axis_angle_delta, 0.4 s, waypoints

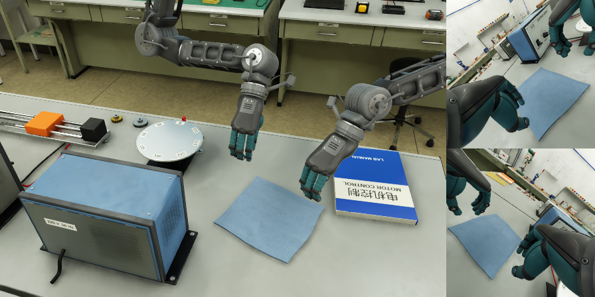R 311 -7 108, 5 -1 -100, 100 -5 5, 29, tips 15 25 125, 21 69 126, 4 69 125, -12 69 122. L 371 166 88, 4 -3 -100, -85 52 -5, 28, tips 15 -25 124, 21 -68 125, 4 -68 125, -12 -70 122. Base. Camera 1003 160 680, -74 -25 -62, -31 95 -2

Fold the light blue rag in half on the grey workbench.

right position: -1.0 3.7 -4.2; rotation: 0.56 -0.83 -0.05 0.4; gripper: 2.9; thumb: 0.0 0.0 0.0; index: 0.0 0.0 0.0; middle: 0.0 0.0 0.0; ring: 0.0 0.1 0.0
left position: -0.9 1.0 -2.4; rotation: -0.10 -0.10 -0.99 1.7; gripper: 2.9; thumb: 0.0 0.0 -0.1; index: 0.0 0.1 -0.1; middle: 0.0 0.0 0.0; ring: 0.0 -0.1 0.0
base: 0.0 0.0 0.0
